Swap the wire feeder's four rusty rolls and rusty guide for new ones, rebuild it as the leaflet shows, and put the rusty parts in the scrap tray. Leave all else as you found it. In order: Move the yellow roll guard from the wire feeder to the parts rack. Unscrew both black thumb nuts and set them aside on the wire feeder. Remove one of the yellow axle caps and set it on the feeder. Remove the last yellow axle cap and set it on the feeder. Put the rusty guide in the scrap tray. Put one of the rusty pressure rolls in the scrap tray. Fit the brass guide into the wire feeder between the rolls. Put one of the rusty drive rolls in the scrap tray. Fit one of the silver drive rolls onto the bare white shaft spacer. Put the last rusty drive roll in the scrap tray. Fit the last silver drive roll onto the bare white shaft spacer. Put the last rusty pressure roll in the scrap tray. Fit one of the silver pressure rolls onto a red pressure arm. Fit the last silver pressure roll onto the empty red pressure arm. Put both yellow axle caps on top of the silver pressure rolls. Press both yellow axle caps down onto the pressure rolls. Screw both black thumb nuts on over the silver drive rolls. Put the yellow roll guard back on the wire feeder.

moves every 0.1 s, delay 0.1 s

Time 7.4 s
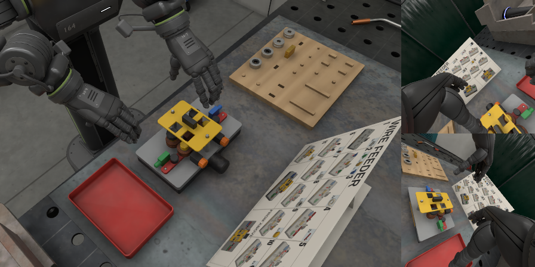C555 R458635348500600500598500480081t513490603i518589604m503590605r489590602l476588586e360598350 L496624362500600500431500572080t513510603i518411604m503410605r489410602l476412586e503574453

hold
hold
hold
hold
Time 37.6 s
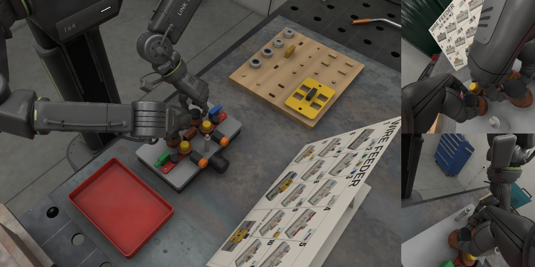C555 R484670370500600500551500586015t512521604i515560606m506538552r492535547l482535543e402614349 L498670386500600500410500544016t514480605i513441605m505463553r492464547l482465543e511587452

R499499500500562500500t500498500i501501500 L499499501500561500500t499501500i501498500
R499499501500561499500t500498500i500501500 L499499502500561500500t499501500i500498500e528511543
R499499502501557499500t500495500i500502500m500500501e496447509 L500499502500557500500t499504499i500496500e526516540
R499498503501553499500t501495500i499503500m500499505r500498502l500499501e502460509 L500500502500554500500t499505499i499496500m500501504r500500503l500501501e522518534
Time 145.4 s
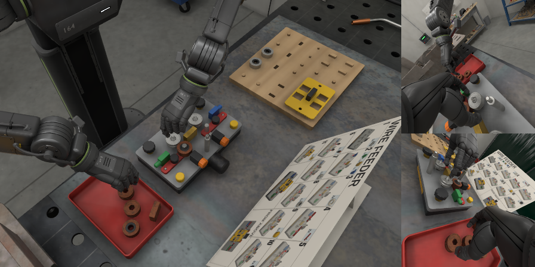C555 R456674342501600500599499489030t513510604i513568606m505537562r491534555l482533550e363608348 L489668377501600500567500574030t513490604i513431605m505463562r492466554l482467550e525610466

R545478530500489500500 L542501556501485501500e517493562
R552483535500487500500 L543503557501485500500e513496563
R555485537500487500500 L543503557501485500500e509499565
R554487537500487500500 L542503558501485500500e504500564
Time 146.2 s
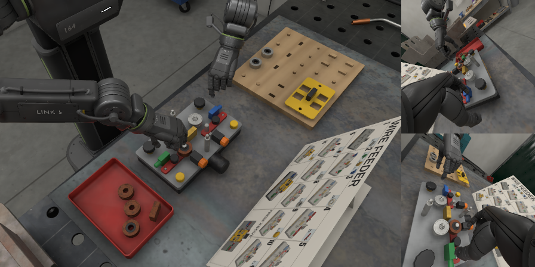C555 R487664361500600500599500514030t513510604i512569606m505537562r491534555l482533550e393603348 L517669412500600500539500592030t513490604i513431605m505463563r492466555l482467550e530609508

R512508509 L542504557500485500500e485509556
R505507504 L542504557501485500500
L541504557501485500500
R499502501 L539503553501485500500
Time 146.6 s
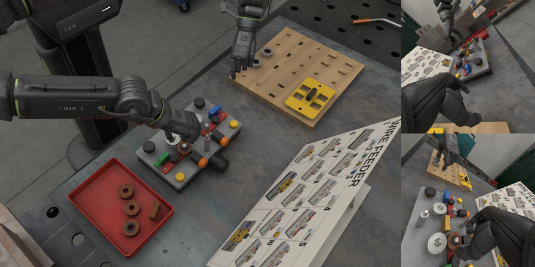C555 R492666364500600500598500518030t513510604i512569606m505537562r491534555l482533550e398604349 L531671430500600499523501597030t513490604i513431605m505463563r492466555l482467550e525612526

L536504549501486500500
L531505542501488500500
L525508534501491500500
L517509524501494500500
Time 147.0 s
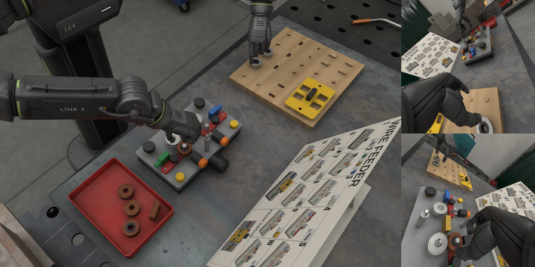C555 R492667364500600500598500518030t513510604i512569606m505537562r491534555l482533550e398604349 L543672445499600500508500600030t513490604i513431605m505463563r492466555l482467550e520616537

L509510514
L503508506
L500505502500499499500
hold
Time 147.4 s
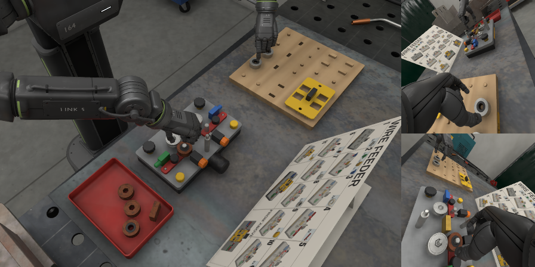C555 R492667364500600500598500518030t513510604i512569606m505537562r491534555l482533550e398604349 L547676450499600500504500600030t513490604i513431605m505463563r492466555l482467550e519616538

hold
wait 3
R498499500
R497499499 L498499498
hold
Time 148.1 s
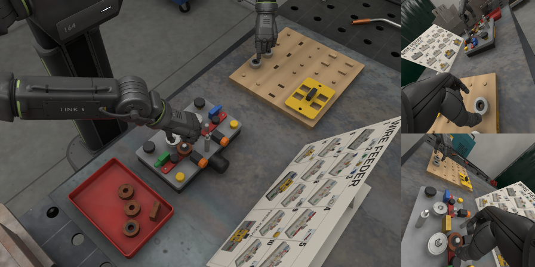C555 R492667364500600500598500518030t513510604i512569606m505537562r491534555l482533550e397604349 L547676450500600500503500600030t513490604i513431605m505463563r492466555l482467550e518617538

hold
R498500499
L498499500
hold
hold
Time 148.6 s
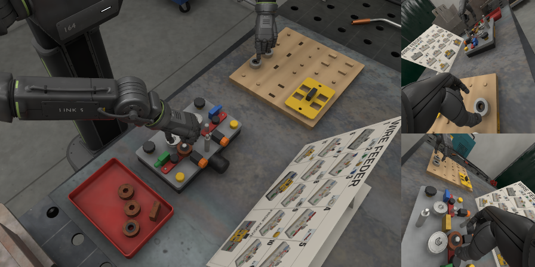C555 R492667363500600500598500518030t513510604i512569606m505537562r491534555l482533550e397604348 L547676450500600500503500600030t513490604i513431605m505463563r492466555l482467550e519616538

R499503500 L498502500
R499507500 L498506500
R499514500 L498513500
R498519500 L498518501
R498521501 L498520500
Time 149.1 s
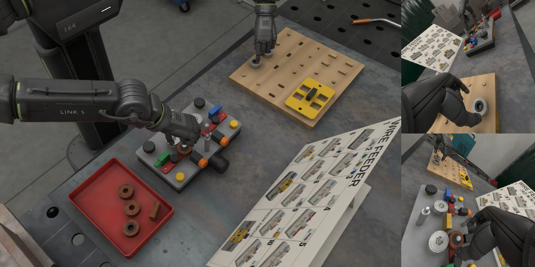C555 R492670363500600500598500518030t513510604i512569606m505537562r491534555l482533550e398606348 L547679450500600500503500600030t513490604i513431605m505463563r492466555l482467550e519617538

R498521501t500503500i500497500 L498520500t500497500i500503500
R499516501t500505500i500495500 L499516500t500495500i500505500
R499512500500500500500t500505500 L499511501t500495500i500505500
Rt500504500i500495500 L499506501t500496500i500505500
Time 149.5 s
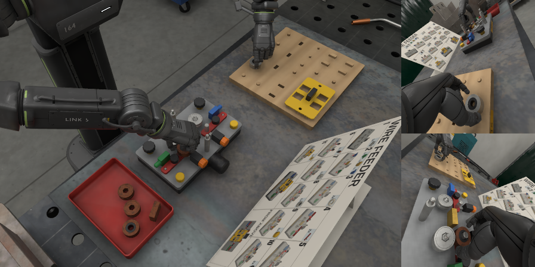C555 R492676363500600500598500518025t513513604i512566606m505537562r491534555l482533550e399609348 L547685450500600500503500600025t513487605i513434605m505463563r492466555l482467550e520618536

Rt500504500i500494500 Lt500496500i500505500
Rt500499500i500494500 Lt499500500i500501500
Rt500505500i501493499 Lt500494499i501507499m500500499
Rt501513498i502487497m500500498r500500498l500500498 Lt501487497i502514497m500500497r500500498l500500498
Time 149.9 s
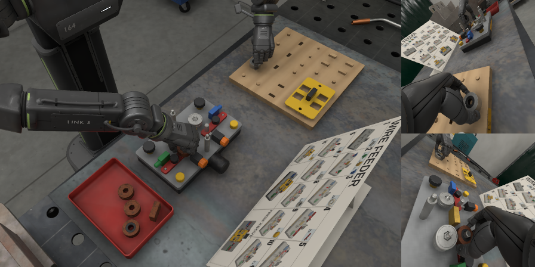C555 R492677363500600500598500518022t513515605i513562606m505537562r491534555l482533550e399610348 L547686450500600500503500600022t512484604i513437605m505463562r492466555l482467550e520618536

R498500500t501519496i502482495m500500497l501500498 Lt502482496i502519495
Rr500500497 Lm500500497r500500498
Rt501520495i502481495m500500497l501501498 Lt502482496i502519495m500500497r500500498l501500498
R498497500r500500498 L498496500i502518496r500500498
R498492500m500500497r500500498l500500498 L498492500t501482496m500500497r500500498l501500498
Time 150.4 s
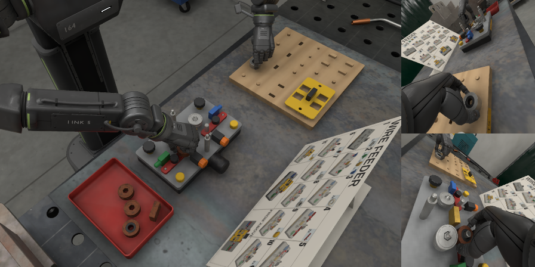C555 R492677363500600500598500518020t513516604i512561605m505537558r491534552l482533547e399610348 L547686450500600500503500600020t513484604i512438605m505463558r492466552l482467547e520618536

R499486500 L498486500
R499480500t501518496m500500497r500500498l500500498 L499482500m500500498r500500498l500500498
R498478500 L496481496500502500500m500500498r500500498
R497478500m500500498r500501498l500501498e498488501 L493482489500505500500
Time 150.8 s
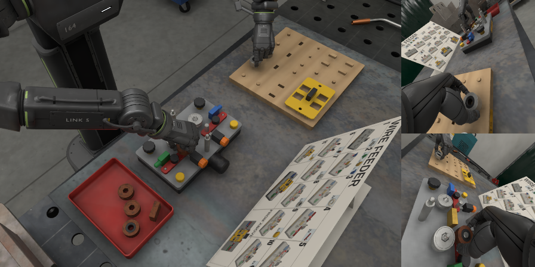C555 R492673363500600500598500518020t513516604i512561605m505537555r492534550l482534545e398608348 L547682450500600500503500600020t513484604i512438605m505463555r492466550l483467545e519617537

R492483496500501500500 L486485479500510500500m500499498r499499498l500499499e510494484
R485489489500503500500e495490500 L479486468500514500500e516490474
R473495479500505500500m500501499r500501498l500501499e472500494 L472487457500519500500
R461499469500507500500e461503493 L467486449500522500500
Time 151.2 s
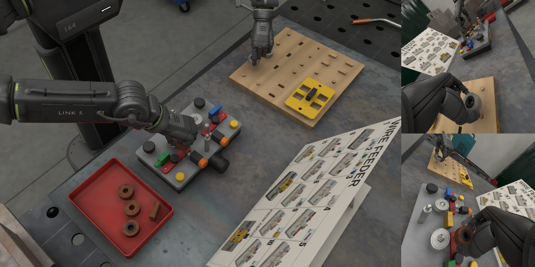C555 R489668361500600500599500516020t513516604i512561605m505537554r492535549l482534543e394604348 L542678443500600500514500599021t513484604i512438605m505462553r491465548l482466544e523615531

R451503462500509500500e449508492 L465485445500524500500r500499499l500499499
R445507458500510500500e446507495 L463485443500525500500
R443511456500510500500e445508498 L463486444499525500500
R442515456500510500500 L463486444499526500500
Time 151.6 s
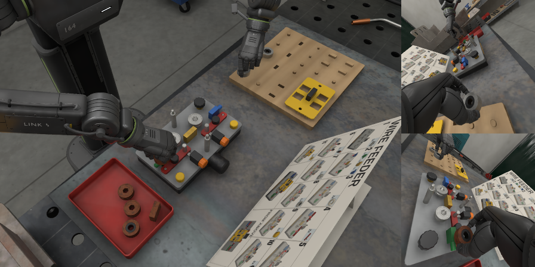C555 R474670349500600500600500506021t513516604i512561605m505538553r492535547l482535543e376606346 L531674425500600501540499592021t513484604i512438605m505462553r491464547l482465543e529610513

R444519457500510500500 L464486444499525500500
R446523459500510500500 L464486443499525500500
R450525462500509500500 L463486443499525500500
R456525467500508501500 L463486443499525500500
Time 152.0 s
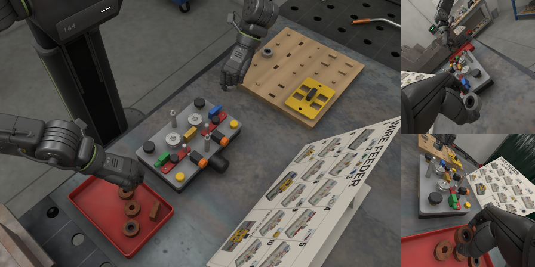C555 R456676336501600500600499495021t513516604i512561605m505538553r492535547l482535543e360612348 L520669407500600501564500576021t513484604i512438605m505462553r491464547l482465543e531610492

R466524475500506501500 L464486444499525500500e490503427
R478524484500504501500 L464486444499525500500e483501425
R488522492e500505500 L464486445499525500500e477502425
R494518497 L464486445499525500500e469503423
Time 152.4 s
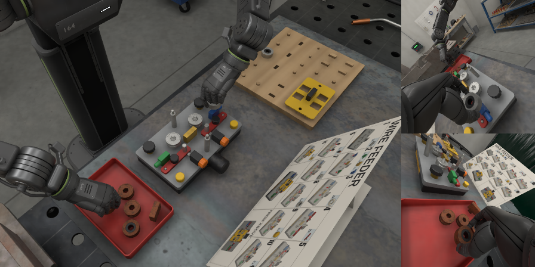C555 R445685327500600500599500489021t513516604i512561605m505538553r492535547l482535543e355615349 L508665388500600501584500555021t513484604i512438605m505462553r491464547l482465543e527611469

R498512500t500510498i501490498 L466487448499524500500
R499509501t499500500i500499500 L469489452499522500500
R500506502t500499500i500501500 L473492460499519499500
Rt500499500i500502500 L478497468500515499500e457502450
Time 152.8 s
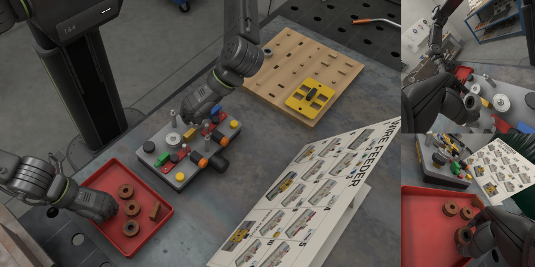C555 R444689326500600500599500488023t512515605i512562605m505538553r492535547l482535543e356616349 L497661371499600500595501531021t513484604i512438605m505462553r491464547l482465543e514612446

R500500502t500499500i500502500 L485502479500510499500e465498462
Rt500498500i500503500 L492506488
Rt501495500i501505500m500499503r500500502l500499503 L497506495499503500500
Rt501497500i501504500m500499506r500499503 L499504500499501500500
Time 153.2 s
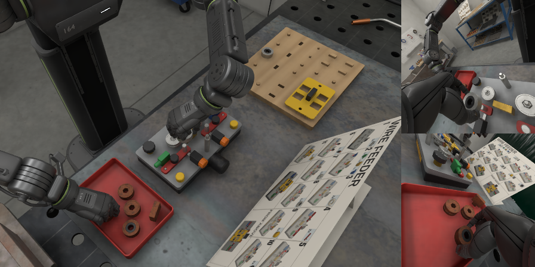C555 R444690326500600500599500488026t512513605i512565605m505538553r492535547l482535543e356616349 L492662363500600501598500520021t513484604i512438605m505462553r491464547l482465543e505612437

Rt500498500m500499506r500498506l501498505
Rm500500505r500499505l500500503
Rm500500504l500500502
Rr500500502l500500501
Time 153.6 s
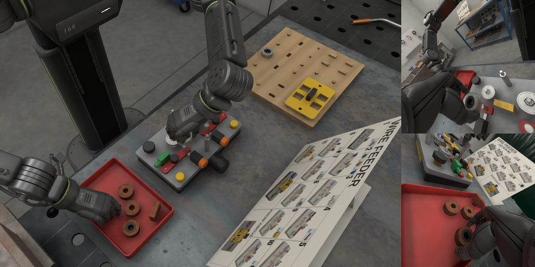C555 R444690327500600500599500488030t513510605i513568605m505536560r492534553l482534548e356616349 L492663363500600500598500519021t513484604i512438605m505462553r491464547l482465543e505613437

Rr500500502l500500501
Rt500501500
Rl500500501
Rl501499502
Rl501499501
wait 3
R500499502 L500499503
R501499503 L501499504t500482496r500499500
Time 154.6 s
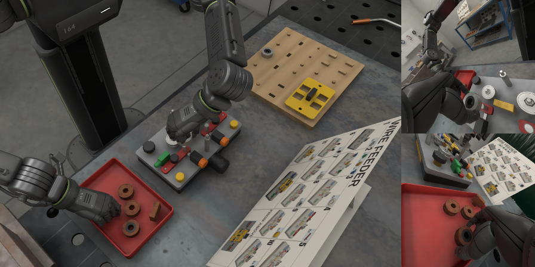C555 R444690327500600500599500488029t513511605i513568605m505536562r492534555l482533550e356616349 L492663363500600500598500519021t513484604i512438605m505462553r491464547l482465543e505613437

hold
hold
hold
hold
L499503503
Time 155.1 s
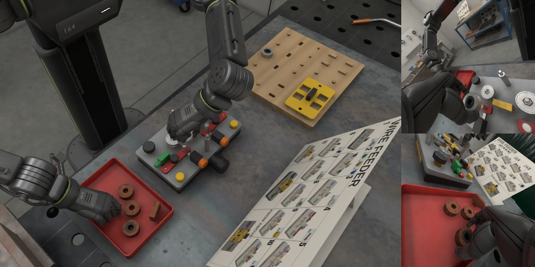C555 R445690327500600500599500488029t513511605i513568605m505536562r492534555l482533550e356616349 L492663363500600500598500519021t512484604i512438605m505462553r492464547l482465543e506613438

L499508503
L498514504
L498516504
L498515503
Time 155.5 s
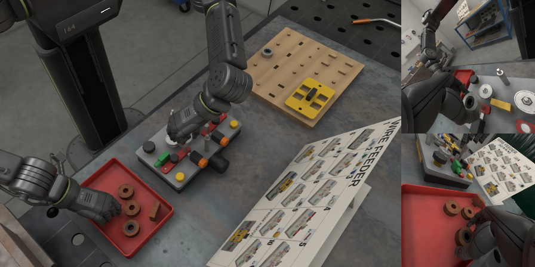C555 R445690327500600500599500488029t513511605i513568605m505536562r492534555l482533550e356616349 L492667364500600500598500519021t512484604i512438605m505462553r492464547l482465543e506615438

L499512503
R500498502 L499510502
L500507502
L500504502
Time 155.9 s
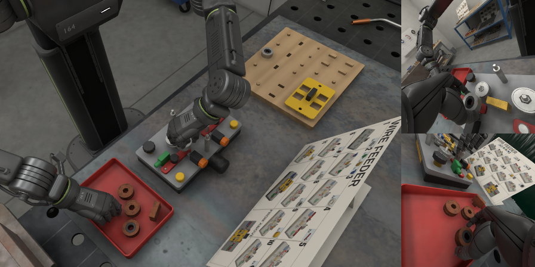C555 R445690327500600500599500488029t513511605i513568605m505536562r492534555l482533550e356616349 L491671364500600500598500519021t512484604i512438605m505462553r492464547l482465543e506617438

hold
hold
hold
hold
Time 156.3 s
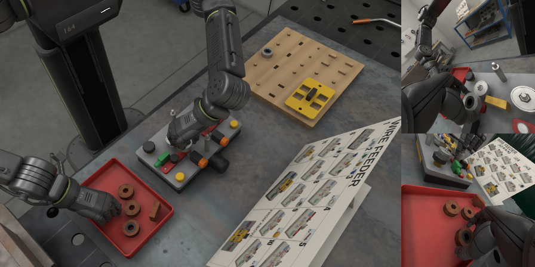C555 R445690327500600500599500488029t513511605i513568605m505536562r492534555l482533550e356616349 L491672364500600500598500519021t512484604i512438605m505462553r492464547l482465543e506617438

L500501501
L500503499
L500507499
L500510500
L500510501
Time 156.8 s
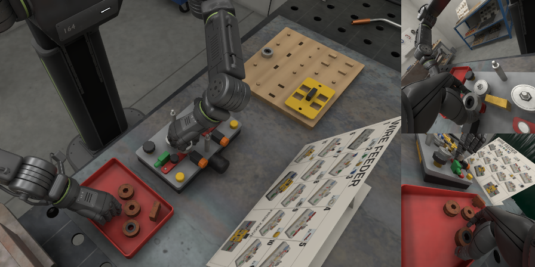C555 R445690327500600500599500488029t513511605i513568605m505536562r492534555l482533550e356616349 L492673363500600500598500519021t512484604i512438605m505462553r492464547l482465543e505619437

L500509502t501486497i502514497
L500507502t500495499i500505499
L500505502t500501500i500499500
Lt500501500i500499500
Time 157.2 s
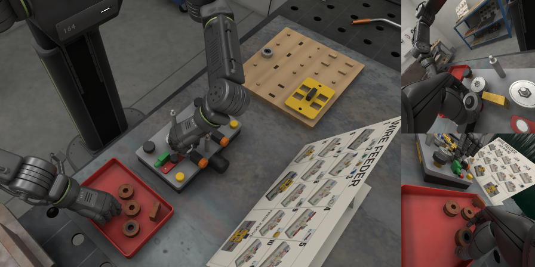C555 R445690327500600500599500488029t513511605i513568605m505536562r492534555l482533550e356616349 L492677363500600500598500519022t512485604i512438605m505462553r492464547l482465543e505621437

Lt500502500i500498500
Lt500502500i500498500
Lt500504500i500496500m500500501r500501501l500501501
Lm500501504r500500503l500500502
Lm500502506r500501504l500501503
L499497502m500501506l501502503
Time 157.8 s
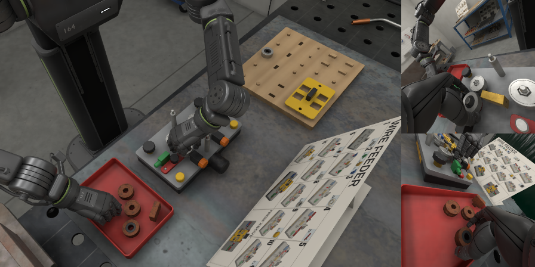C555 R445690327500600500599500488029t513511605i513568605m505536562r492534555l482533550e356616349 L492677363500600500598500519029t512489604i512433605m505463555r492464549l482465544e504621437

L499492502m500500505r500503504l501502503
L500483502r500501504l501501503
L500473502m500500502r500501503e501483500
L501467505500499500500
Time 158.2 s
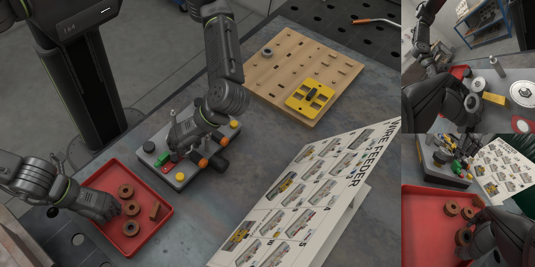C555 R445690327500600500599500488029t513511605i513568605m505536562r492534555l482533550e356616349 L492674363500600500598500519029t512490604i512432605m505463561r492466554l482467548e505618437

L504467509500497500500r500500501l500500501
L511474519500493500500i500499500l500500501
L519483532500489500500
L528492544500484500500
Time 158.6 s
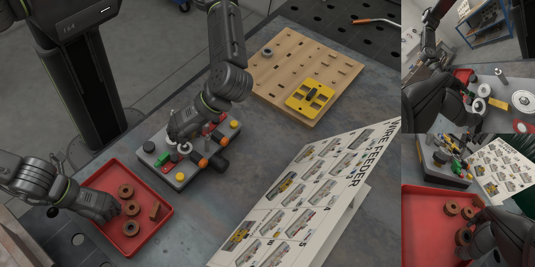C555 R445690327500600500599500488029t513511605i513568605m505536562r492534555l482533550e357616349 L494665366500600500597500523029t512490604i512432605m505464562r492466555l482467550e512612444

L534498554500480500500e543488567
R500499502 L537502560500478501500e538488570
L538504562500477501500
L538506562500477501500
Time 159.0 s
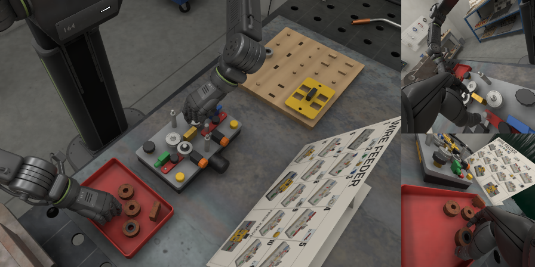C555 R445690327500600500599500488029t513511605i513568605m505536562r492534555l482533550e356616349 L505664382501600500590499544030t512490604i512431605m505464562r492466555l482467550e525607466

L538506562500477501500e518495574
L538506562500477500500
L538506562501477500500
L538505562501477500500
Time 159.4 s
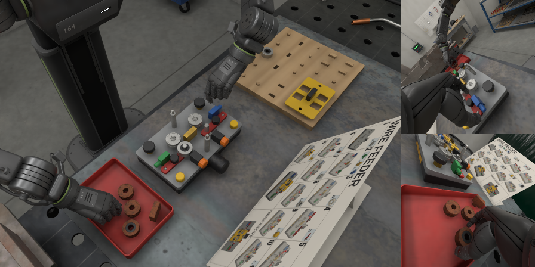C555 R445690327500600500599500488029t513511605i513568605m505536562r492534555l482533550e356616349 L518666402501600499575500566030t512490604i512431605m505464562r492466555l482467550e531606490

L538506561501477501500e497505565
L538506561500476501500e492505565
L538506561500476500500
L538505561501477500500
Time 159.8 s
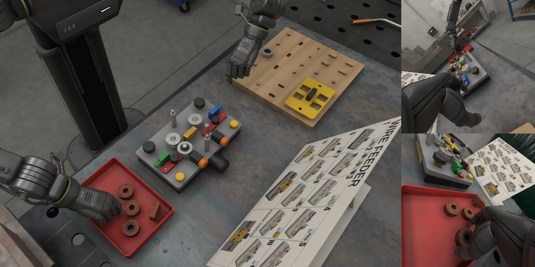C555 R445690327500600500599500488029t513511605i513568605m505536562r492534555l482533550e357616349 L531668421500600499555500583030t512490604i512431605m505464562r492466555l482467550e529608513

L538505561501477500500
L538505560501477500500
L538506560501477500500
L536506557501478500500
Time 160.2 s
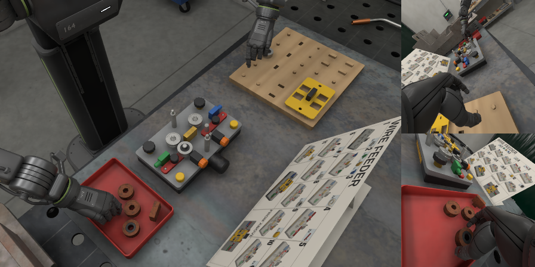C555 R445690327500600500599500488029t513511605i513568605m505536562r492534555l482533550e357616349 L543670441500600500532500595030t512490604i512431605m505464562r492466555l482467550e523612530

L533506553501480500500
L528507545501483499500
L523509536501486499500
L516510526500490499500
